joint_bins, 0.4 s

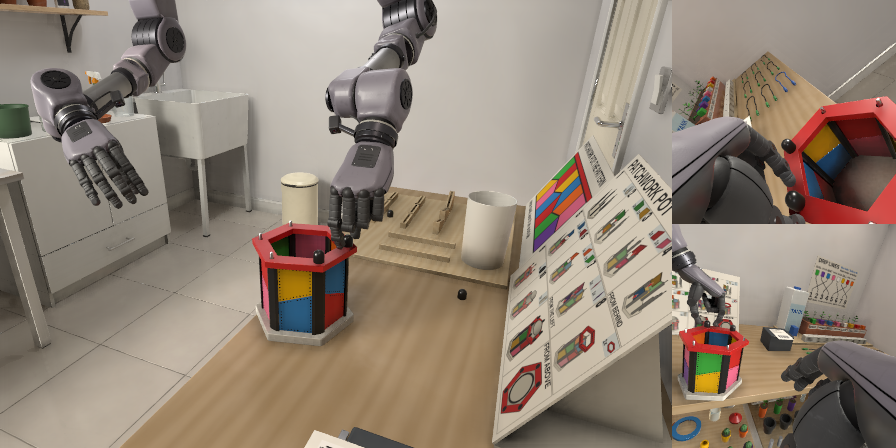R joints -7 -5 76 -124 63 111, 349 12 182, -16 43 -89, 63 73 24, 96, tips 15 -12 123, 26 105 124, 5 106 125, -16 106 122, -40 102 103. L joints -30 21 103 11 -34 9, 304 385 154, 2 3 -100, -100 0 -2, 14, tips 14 -26 124, 22 -67 126, 5 -43 74, -11 -40 66, -27 -38 59. Torso joints 732. Base. Camera 865 594 426, -85 -35 -39, -39 92 2

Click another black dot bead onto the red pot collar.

128 128 128 128 128 128 255 128 128 128 128 128 128 128 128 128 128 128 128 128 128 128 124 133 140 126 121 136 39 128 128 128 128 128 128 128 128 128 128 128 128 128 128 128 128 128 128 128
